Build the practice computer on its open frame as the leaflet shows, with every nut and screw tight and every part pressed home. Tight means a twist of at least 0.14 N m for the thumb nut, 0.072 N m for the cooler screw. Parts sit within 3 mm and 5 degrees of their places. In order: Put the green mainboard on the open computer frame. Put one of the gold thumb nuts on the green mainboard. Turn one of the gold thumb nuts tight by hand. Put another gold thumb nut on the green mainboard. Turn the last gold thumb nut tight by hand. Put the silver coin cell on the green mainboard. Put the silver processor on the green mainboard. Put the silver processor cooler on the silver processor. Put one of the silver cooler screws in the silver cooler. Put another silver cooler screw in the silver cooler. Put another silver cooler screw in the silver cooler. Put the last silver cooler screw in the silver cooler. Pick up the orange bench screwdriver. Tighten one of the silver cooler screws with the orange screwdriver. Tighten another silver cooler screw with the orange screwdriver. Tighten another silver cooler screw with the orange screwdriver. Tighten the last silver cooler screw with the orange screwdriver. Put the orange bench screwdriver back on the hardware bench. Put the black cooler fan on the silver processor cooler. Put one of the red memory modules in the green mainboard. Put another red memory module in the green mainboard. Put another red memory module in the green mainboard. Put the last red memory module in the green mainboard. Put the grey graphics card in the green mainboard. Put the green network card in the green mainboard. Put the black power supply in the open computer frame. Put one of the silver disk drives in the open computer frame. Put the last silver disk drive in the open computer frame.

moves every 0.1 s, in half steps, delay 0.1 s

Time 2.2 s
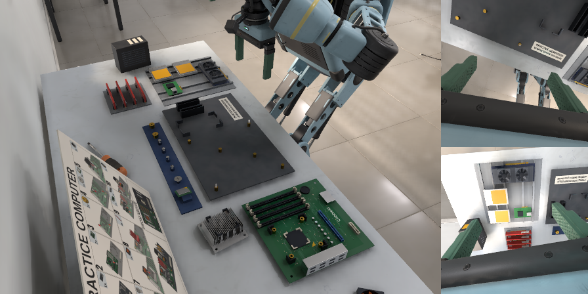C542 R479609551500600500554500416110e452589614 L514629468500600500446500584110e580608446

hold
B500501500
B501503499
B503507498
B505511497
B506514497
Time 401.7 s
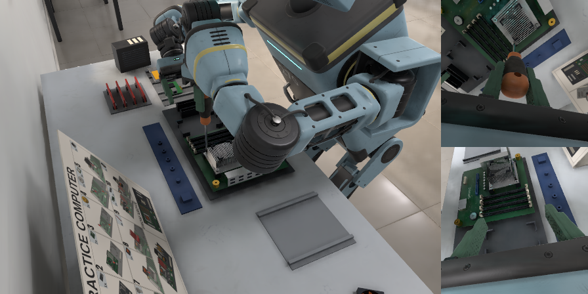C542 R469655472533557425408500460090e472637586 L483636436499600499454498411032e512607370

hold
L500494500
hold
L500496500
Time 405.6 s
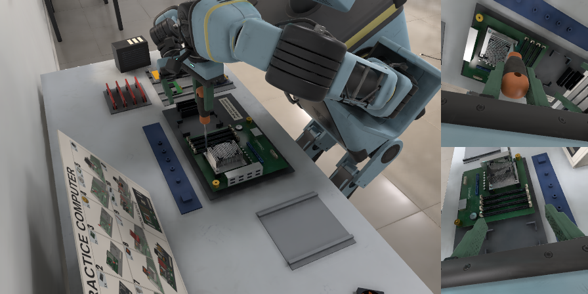C542 R469655472533557425408500460090e472637586 L482635435500600500429500571032e525572371

L500500500500432500500
L500500500500468500500
L500498500500492500500
hold
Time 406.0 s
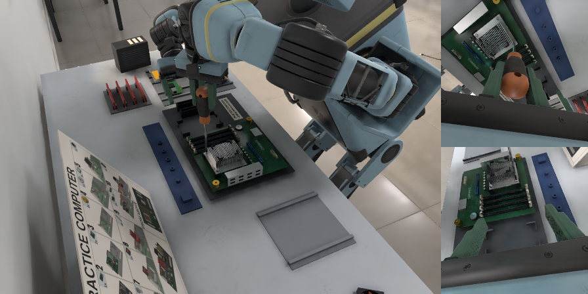C542 R469655472533557425408500460090e472637586 L482635435500600500407500538032e525571372

hold
hold
hold
L501500502
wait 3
L498500501
hold
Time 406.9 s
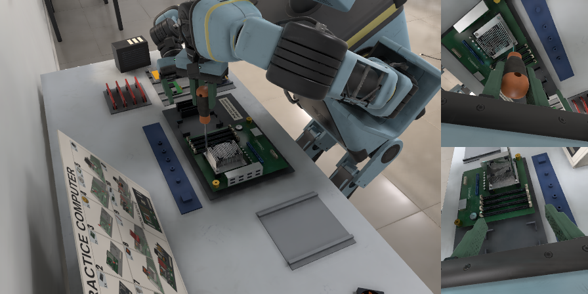C542 R469655472533557425408500460090e472637586 L482635436500600500407500538032e525571372

L500500500
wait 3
L500500500
L500502500
L500506500
L500506500
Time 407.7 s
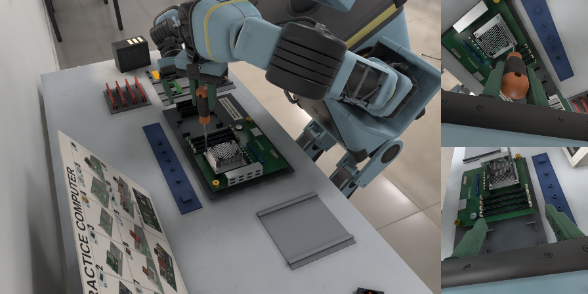C542 R469655472533557425408500460090e472637586 L482635436500600500407500538032e525571372

L501504502
L501504502
L500506500
hold
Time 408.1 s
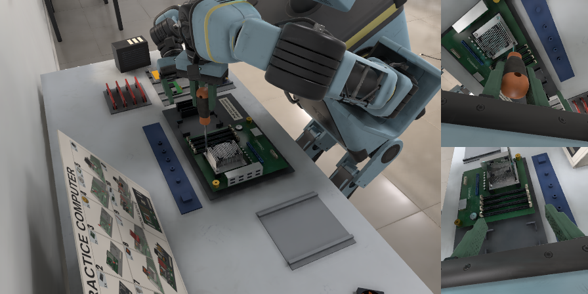C542 R469655472533557425408500460090e472637586 L482636436500600500407500538032e524571372

hold
L500504500
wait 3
L500506500
L500508500
hold
L501508502500512500500
L503506501500536500500
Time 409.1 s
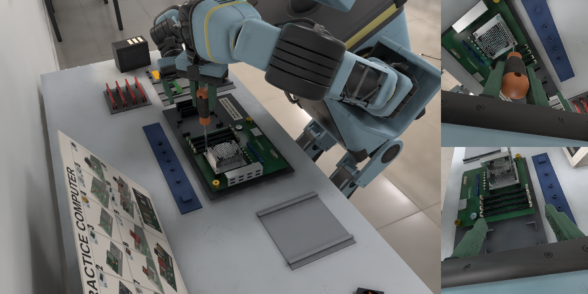C542 R469655472533557425408500460090e472637586 L482636436500600500408500539032e524572372

L501508497502552499500
L501508497502556499500
L497508499501558497500
L499508503499558498500
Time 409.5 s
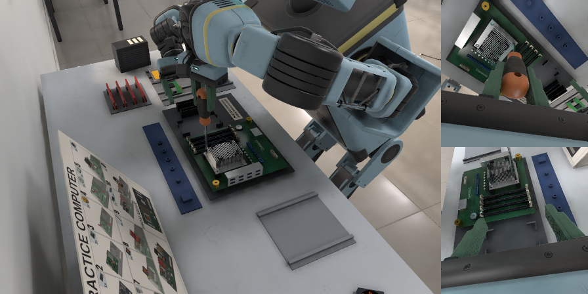C542 R469655472533557425408500460090e472637586 L482636436499600500428499570032e523576370

L502508499500558500500
L501508497502558499500
L501508497502558499500
L499508503499558498500
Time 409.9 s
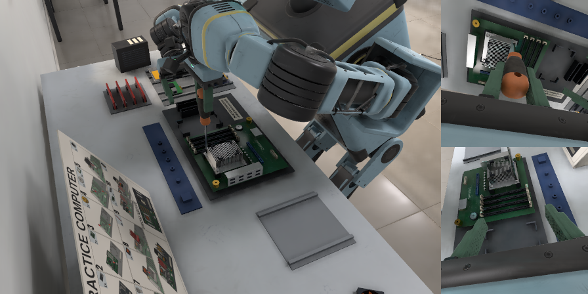C542 R470655472533557425408500460090e472637586 L482636436500600500465500594032e521580369

L499508503499558498500
L501508497502558499500
L501508497502558499500
L501508497502558499500
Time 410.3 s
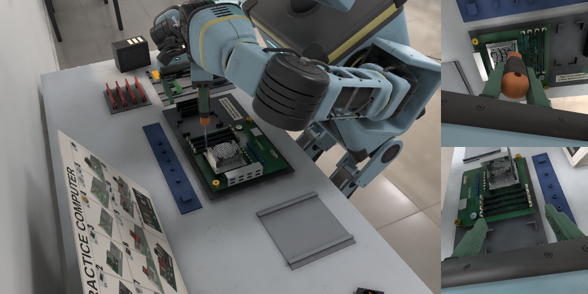C542 R469655472533557425408500460090e472637586 L482636436500600500507500600032e520584368

L498508501499558498500
L498508501499558498500
L502508499500558500500
L501508497502558499500
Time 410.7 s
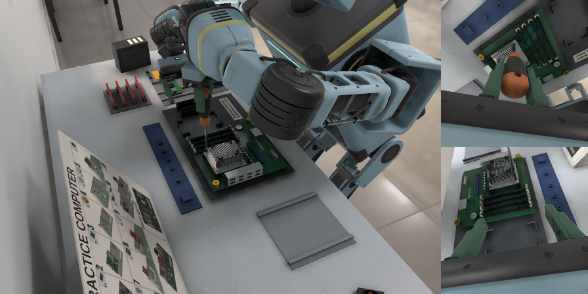C542 R469655472533557425408500460090e472637586 L482636436501600499549500587032e518588368

L501506497502558499500
L498508501499558498500
L498508501499558498500
L502508499500558500500
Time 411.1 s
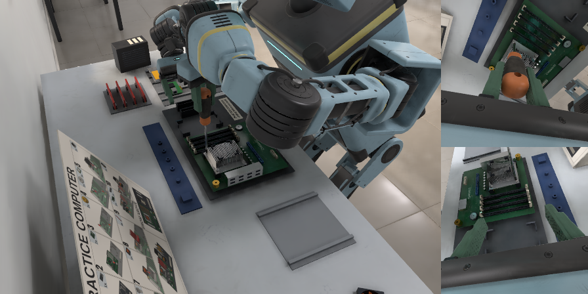C542 R469655472533557425408500460090e472637586 L482636436501600499581500559032e517591368

L501508497502558499500
L501508497502558499500
L498508501499558498500
L498508501499558498500
